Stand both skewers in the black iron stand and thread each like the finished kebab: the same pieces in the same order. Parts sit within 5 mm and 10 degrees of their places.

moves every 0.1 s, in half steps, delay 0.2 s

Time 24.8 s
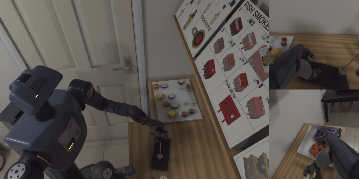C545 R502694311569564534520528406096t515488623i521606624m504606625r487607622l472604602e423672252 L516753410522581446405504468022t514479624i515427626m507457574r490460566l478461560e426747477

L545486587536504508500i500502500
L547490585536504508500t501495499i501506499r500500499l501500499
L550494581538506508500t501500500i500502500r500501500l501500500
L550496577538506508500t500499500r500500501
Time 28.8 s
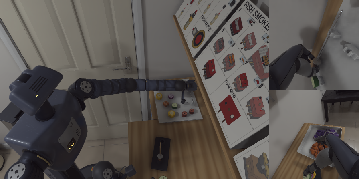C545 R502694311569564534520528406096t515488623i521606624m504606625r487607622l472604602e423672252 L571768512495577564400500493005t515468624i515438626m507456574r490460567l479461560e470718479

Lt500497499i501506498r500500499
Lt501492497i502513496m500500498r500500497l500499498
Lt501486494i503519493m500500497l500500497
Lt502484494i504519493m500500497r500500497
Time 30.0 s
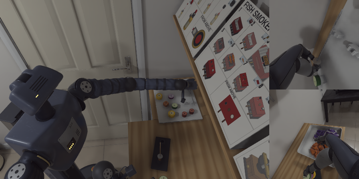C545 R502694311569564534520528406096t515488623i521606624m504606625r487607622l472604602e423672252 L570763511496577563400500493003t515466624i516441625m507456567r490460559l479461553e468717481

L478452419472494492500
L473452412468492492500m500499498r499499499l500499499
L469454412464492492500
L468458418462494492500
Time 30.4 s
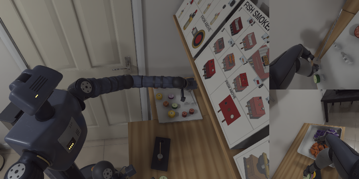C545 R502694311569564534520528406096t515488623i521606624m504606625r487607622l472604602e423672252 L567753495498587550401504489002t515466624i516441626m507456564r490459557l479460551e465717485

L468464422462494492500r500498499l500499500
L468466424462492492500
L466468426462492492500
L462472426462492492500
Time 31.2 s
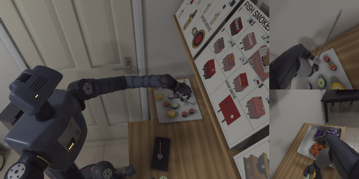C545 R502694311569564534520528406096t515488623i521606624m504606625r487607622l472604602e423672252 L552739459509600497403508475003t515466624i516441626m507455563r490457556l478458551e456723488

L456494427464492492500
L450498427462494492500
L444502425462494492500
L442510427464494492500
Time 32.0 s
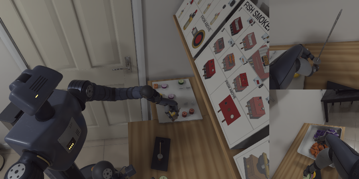C545 R502694311569564534520528406096t515488623i521606624m504606625r487607622l472604602e423672252 L530739425525582448408505462003t515466624i516441626m507455563r490457556l478458551e434745477

L437548440474494493500
L456544456480496495500
L476534471488498497500
L491522485494500500500
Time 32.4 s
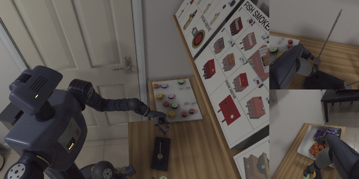C545 R502694311569564534520528406096t515488623i521606624m504606625r487607622l472604602e423672252 L516748410532567433410501457003t515466624i516441626m507455563r490457556l478458551e414754466

hold
hold
hold
hold
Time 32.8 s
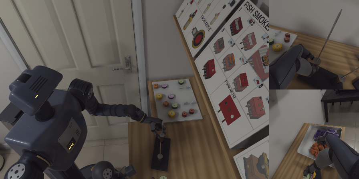C545 R502694311569564534520528406096t515488623i521606624m504606625r487607622l472604602e423672252 L514751408533564431410500457003t515466624i516441626m507455563r490457556l478458551e410755464

L500500502
L502504502502500500500
L502506502
L500506500
L498506500
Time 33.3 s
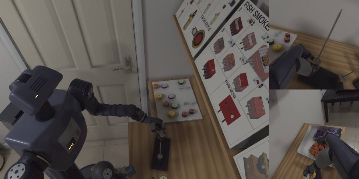C545 R502694311569564534520528406096t515488623i521606624m504606625r487607622l472604602e423672252 L514752408533565432410500457003t515466624i516441626m507455563r490457556l478458551e410755464

L498506500
L500506500
L500506500
L500510500
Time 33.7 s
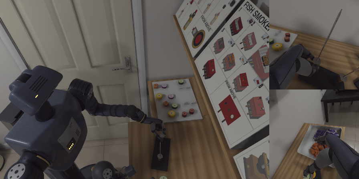C545 R502694311569564534520528406096t515488623i521606624m504606625r487607622l472604602e423672252 L514753408533565431410500457003t516466624i516441626m507455563r490457556l478458551e410755464

L500500500
hold
hold
hold
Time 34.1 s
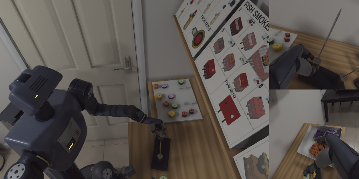C545 R502694311569564534520528406096t515488623i521606624m504606625r487607622l472604602e423672252 L514753408533565432410500457003t516465624i516440626m507455563r490457556l478458551e410755464

hold
hold
hold
L500502500
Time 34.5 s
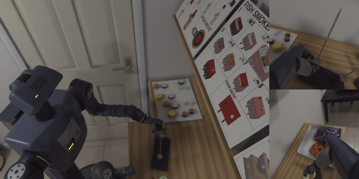C545 R502694311569564534520528406096t515488623i521606624m504606625r487607622l472604602e423672252 L514753408533565432410500457003t516465624i516440626m507455563r490457556l478458551e410755464

hold
L500502500
L500500500
L500498500
L502498502
L502496500
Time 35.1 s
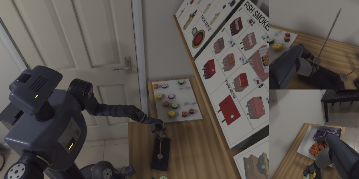C545 R502694311569564534520528406096t515488623i521606624m504606625r487607622l472604602e423672252 L514753408533565432410500457003t516465624i516440626m507455563r490457556l478458551e410755464

L500496496
hold
L500500498
L500502500
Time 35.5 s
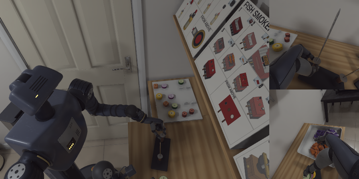C545 R502694311569564534520528406096t515488623i521606624m504606625r487607622l472604602e423672252 L514753408533565432410500457003t516465624i516440626m507455563r490457556l478458551e410755464

hold
L500504500
hold
L500504500
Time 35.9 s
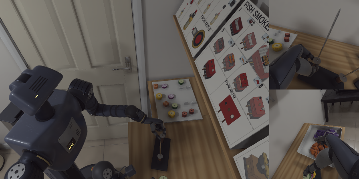C545 R502694311569564534520528406096t515488623i521606624m504606625r487607622l472604602e423672252 L515753408533565432410500457003t516465624i516440626m507455563r490457556l478458551e410755464

hold
L498502502
L496500502
L496498502
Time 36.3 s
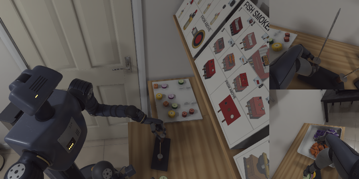C545 R502694311569564534520528406096t515488623i521606624m504606625r487607622l472604602e423672252 L514753408533565431410500457003t516465624i516440626m507455563r490457556l478458551e410755464

hold
L500496502
hold
L500500500
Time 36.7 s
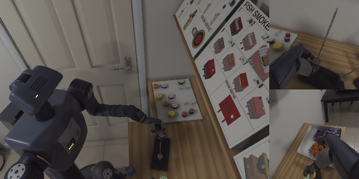C545 R502694311569564534520528406096t515488623i521606624m504606625r487607622l472604602e423672252 L514753408533565432410500457003t515465624i516440626m507455563r490457556l478458551e409755464

L500502500
L500502500
L500502500
L500504500
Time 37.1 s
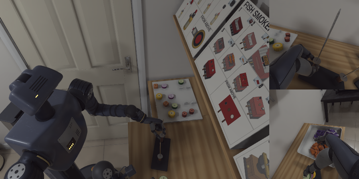C545 R502694311569564534520528406096t515488623i521606624m504606625r487607622l472604602e423672252 L514753408533565432410500457003t515465624i516440626m507455563r490457556l478458551e409755464

hold
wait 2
L502500502
hold
L504498502
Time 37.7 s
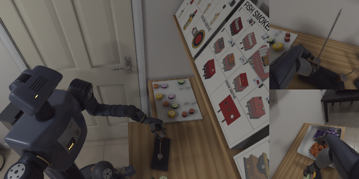C545 R502694311569564534520528406096t515488623i521606624m504606625r487607622l472604602e423672252 L514753408533565431410500457003t516465624i516440626m507455563r490457556l478458551e409755464

L504496500
L502498498
L500502498
hold
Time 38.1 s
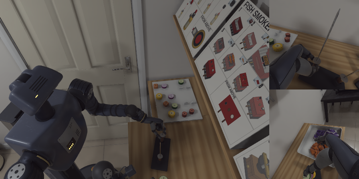C545 R502694311569564534520528406096t515488623i521606624m504606625r487607622l472604602e423672252 L515753408533565432410500457003t516465624i516440626m507455563r490457556l478458551e410755464

L500502500
L500502500
L500504500
hold
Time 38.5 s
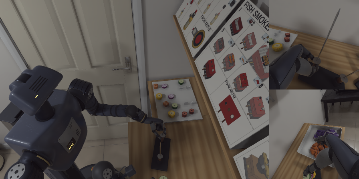C545 R502694311569564534520528406096t515488623i521606624m504606625r487607622l472604602e423672252 L515753408533565432410500457003t516465624i516440626m507455563r490457556l478458551e410755464

L500502500
L498502500
L498502500
L500502500
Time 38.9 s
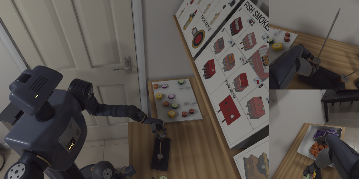C545 R502694311569564534520528406096t515488623i521606624m504606625r487607622l472604602e423672252 L515754408533565432410500457003t515465624i516440626m507455563r490457556l478458551e410755464

L500504500
hold
L498502500500500498500
L500502500
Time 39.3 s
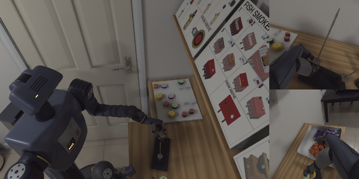C545 R502694311569564534520528406096t515488623i521606624m504606625r487607622l472604602e423672252 L515755408533565432410500457003t515465624i516440626m507455563r490457556l478458551e409755464

L500502500
L500502500
L500504500
hold
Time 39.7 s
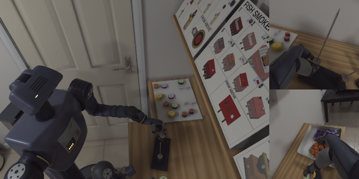C545 R502694311569564534520528406096t515488623i521606624m504606625r487607622l472604602e423672252 L515755408534565432410501457003t515465624i516440626m507455563r490457556l478458551e409755464

L498502500
L498502500
L500502500
L500504500
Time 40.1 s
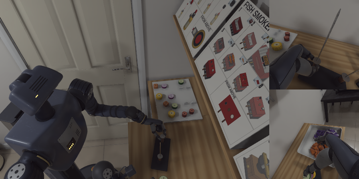C545 R502694311569564534520528406096t515488623i521606624m504606625r487607622l472604602e423672252 L515756408534565432410501457003t515465624i516440626m507455563r490457556l478458551e408755464

hold
L500502500
L500502500
L500504500
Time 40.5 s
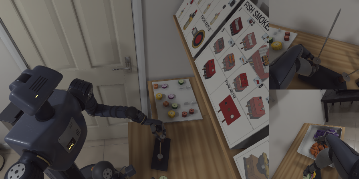C545 R502694311569564534520528406096t515488623i521606624m504606625r487607622l472604602e423672252 L515756408534565432410501457003t515465624i516440626m507455563r490457556l478458551e408755463

hold
L500502500
L500502500500500498500
L498502500
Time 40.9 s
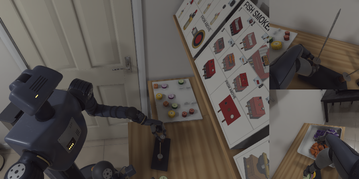C545 R502694311569564534520528406096t515488623i521606624m504606625r487607622l472604602e423672252 L515757408534565432410501457003t515465624i516440626m507455563r490457556l478458551e408755463

L498502500
L500502500
hold
L500502500
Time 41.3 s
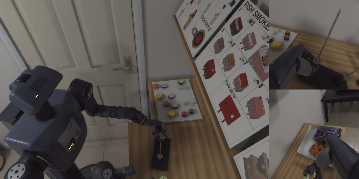C545 R502694311569564534520528406096t515488623i521606624m504606625r487607622l472604602e423672252 L515758408534564432410502457003t515465624i516440626m507455563r490457556l478458551e407755463

L500502502
L500504502
hold
L500502500t503484494i503518493
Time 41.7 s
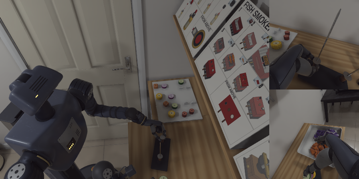C545 R502694311569564534520528406096t515488623i521606624m504606625r487607622l472604602e423672252 L515758408534564432410502457003t515465624i516440626m507455563r490457556l478458551e407755463

L500502500
L500502500
L500502500
L498502500
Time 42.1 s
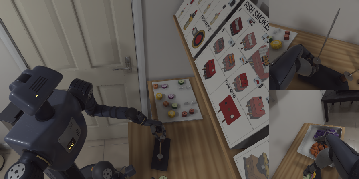C545 R502694311569564534520528406096t515488623i521606624m504606625r487607622l472604602e423672252 L515759408534564432410502457003t516466624i516441626m507455563r490457556l478458551e407755463

L498504500
hold
L500504500
hold
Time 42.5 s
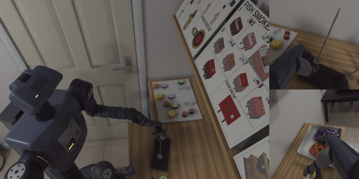C545 R502694311569564534520528406096t515488623i521606624m504606625r487607622l472604602e423672252 L515759408534564432410502457003t516466624i516441626m507455563r490457556l478458551e406755463

L500502500
L500502500
hold
L498502500
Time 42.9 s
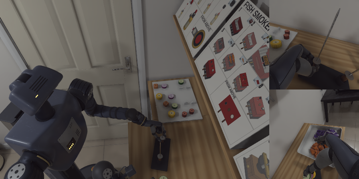C545 R502694311569564534520528406096t515488623i521606624m504606625r487607622l472604602e423672252 L515760408534564432410502457003t516466624i516441626m507455563r490457556l478458551e406755463

L498502500500500498500
L500504500
hold
L500504500
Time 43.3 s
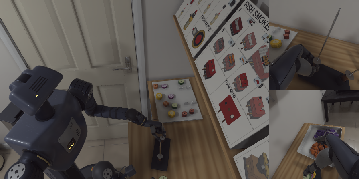C545 R502694311569564534520528406096t515488623i521606624m504606625r487607622l472604602e423672252 L515761408535564432410503457003t516466624i516441626m507455563r490457556l478458551e406755463

hold
L500504500
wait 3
L500504500502500500500
L500500500500500500500
hold
hold
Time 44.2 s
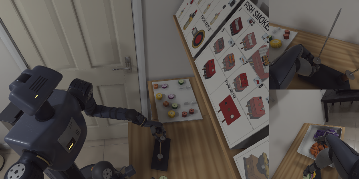C545 R501694311569564534520528406096t515488623i521606624m504606625r487607622l472604602e423672252 L515761408535564432410504457003t517466624i516441625m507455563r490457556l478458551e405755463

hold
hold
L500500500t500491497i501510497
L500498500t500499500i500501500
L500496500t500501500i500499500
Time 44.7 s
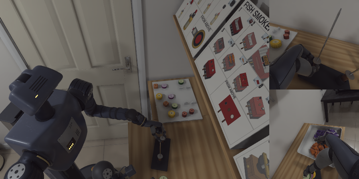C545 R502694311569564534520528406096t515488623i521606624m504606625r487607622l472604602e423672252 L515761408535564432410503457003t516466624i516441625m507455563r490457556l478458551e405755463

L500496500t501502500i500498500
L500496500t501503500i500497500
Lt500507500i499492500m500500502r500501502l500501501
Lt499510500i499489499m500501505r500503503l501502503
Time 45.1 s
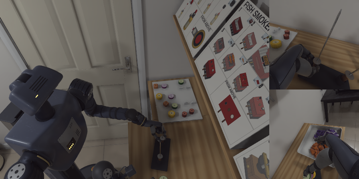C545 R502694311569564534520528406096t515488623i521606624m504606625r487607622l472604602e423672252 L515760408535564432410503457008t517470624i516437626m507455563r490457556l478458551e406755463

Lt499508500m500503506r500503505l501502505
Li500496500m499501506r500501506l500500504
L498498504m499500506l500501503
L493494518500496502500r500501503l500500502
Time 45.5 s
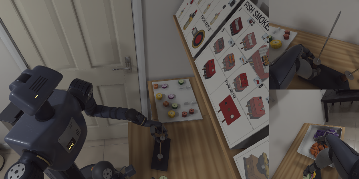C545 R502694311569564534520528406096t515488623i521606624m504606625r487607622l472604602e423672252 L515760408535564432410503457021t516478624i515428625m507457569r490460561l478460555e406755463

L488488535502490502500r500500502
L489486559504484504500m500500502r500500502l501500502
L496488580506476506500t500504500i500496500
L505488586506470508500t500511500i500489500r500500501
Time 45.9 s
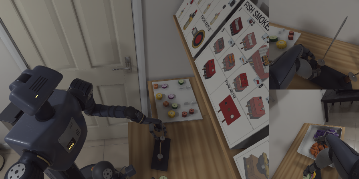C545 R502694311569564534520528406096t515488623i521606624m504606625r487607622l472604602e423672252 L513758416539566435413502450022t515479624i515427626m506457573r490460565l478460558e402754464

L513488587508468508500r500500501l500500501e508502500
L523488585508468508500
L533492584508468508500
L538498580508466508500
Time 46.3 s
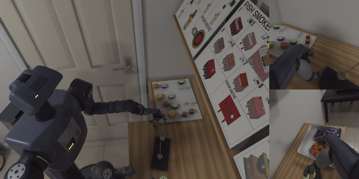C545 R502694311569564534520528406096t515488623i521606624m504606625r487607622l472604602e423672252 L516755436548571448427500432037t515489624i515417626m506457574r490460566l479461559e403754465

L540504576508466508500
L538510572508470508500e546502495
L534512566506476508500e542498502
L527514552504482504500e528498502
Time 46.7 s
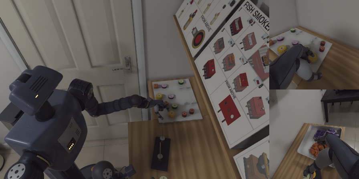C545 R502694311569564534520528406096t515488623i521606624m504606625r487607622l472604602e423672252 L525756453554576464445499416038t515490624i515417626m506457574r490460566l479461559e413756462

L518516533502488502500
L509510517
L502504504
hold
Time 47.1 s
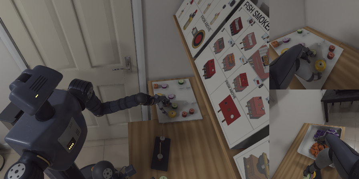C545 R502694311569564534520528406096t515488623i521606624m504606625r487607622l472604602e423672252 L529759462555578470453499412038t515490624i515417626m506457574r490460566l479461559e418755463

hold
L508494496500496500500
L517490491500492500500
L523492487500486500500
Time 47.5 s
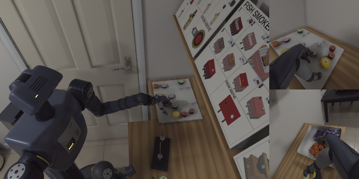C545 R502694311569564534520528406096t515488623i521606624m504606625r487607622l472604602e423672252 L530759461555578471454500411038t515490624i515417626m506457574r490460566l479461559e418755462

L523498487500482498500
L519504489500484498500
L515508491500488500500
L508506494500494500500
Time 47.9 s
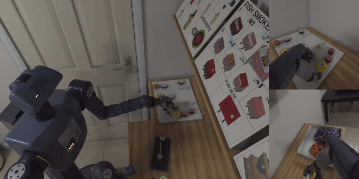C545 R502694311569564534519528406096t515488623i521606624m504606625r487607622l472604602e423672252 L535758459559578478464500407038t515490624i515417626m506457574r490460566l479461559e425757455

hold
hold
hold
L506512498
L514526495
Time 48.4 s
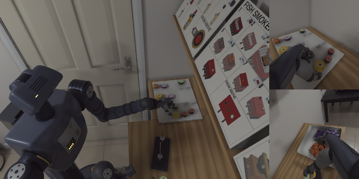C545 R502694311569564534520528406096t515488623i521606624m504606625r487607622l472604602e423672252 L536759458559578479467500406038t515490624i515417626m506457574r490460566l479461559e426757453

L523532491
L525532491t500495500i500504500
L514526495t500487500i500512500
L504518498
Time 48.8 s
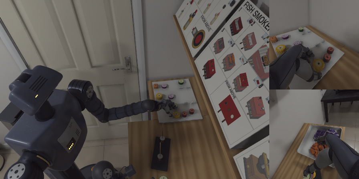C545 R502694311569564534520528406096t515488623i521606624m504606625r487607622l472604602e423672252 L539765457559578479467500406038t515490624i515417626m506457574r490460566l479461559e428758451

L500510500t500497500i500504500
Lt500498499i501503499m500500499r500500499
Lt500492498i501510498m500500497r500500497l500500497
L500500500t500485497i501515496l501500497
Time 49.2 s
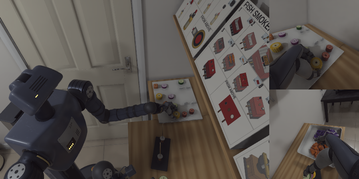C545 R501694311569564534520528406096t515488623i521606624m504606625r487607622l472604602e423672252 L541768457559578479467500406026t516481624i515425626m506457574r490460566l479461559e427758451

L500496500i501514497m500500497r500500497
L500480500t501483497i502517497m500500497r500500497l501499498e505498510
L500458500500504500500i502516497m500500497l501500498
L502432498500510500500m500500497r500500497l500500498
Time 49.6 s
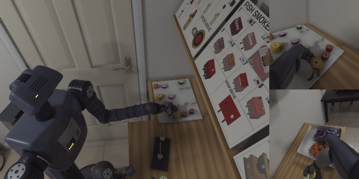C545 R502694311569564534520528406096t515488623i521606624m504606625r487607622l472604602e423672252 L541768457559578479467500406023t515480624i515427625m506457571r490460563l479461557e428758451

L504412492500518500500m500500497r500500497l500500498
L509406480500524500500e544480533
L514406469500528500500m500500497r500499497l500499498e552474531
L514410457500532500500e557472523
